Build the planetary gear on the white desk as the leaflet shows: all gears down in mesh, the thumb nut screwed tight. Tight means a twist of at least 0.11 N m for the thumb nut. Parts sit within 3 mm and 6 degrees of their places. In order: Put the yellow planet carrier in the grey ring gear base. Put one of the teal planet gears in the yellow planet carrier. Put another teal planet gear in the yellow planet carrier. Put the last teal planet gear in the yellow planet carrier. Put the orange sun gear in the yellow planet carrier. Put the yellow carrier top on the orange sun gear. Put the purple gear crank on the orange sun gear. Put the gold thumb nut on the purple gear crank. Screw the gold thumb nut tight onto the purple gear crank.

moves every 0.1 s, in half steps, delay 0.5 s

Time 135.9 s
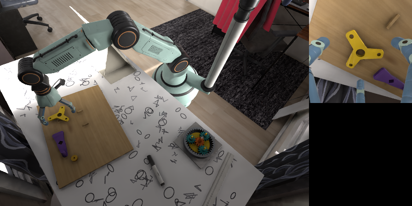C552 R406669361499600500557500418122t500431647i560534646m440534646e482582395

R500500500500532500500
R500500500500530500500
R500502498500526500500
R500502498500520500500
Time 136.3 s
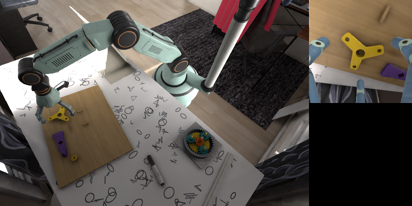C552 R406670361499600500535500406122t500431647i560534646m440534646e482582395

R500500500500516500500
R500502500
R500506500
R500508500
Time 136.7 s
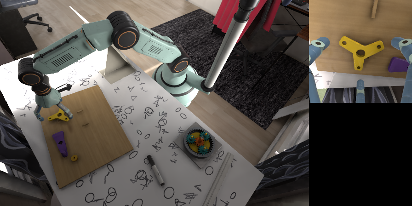C552 R406670361499600500512501401122t500431647i560534646m440534646e482582395

R500508500
hold
hold
hold
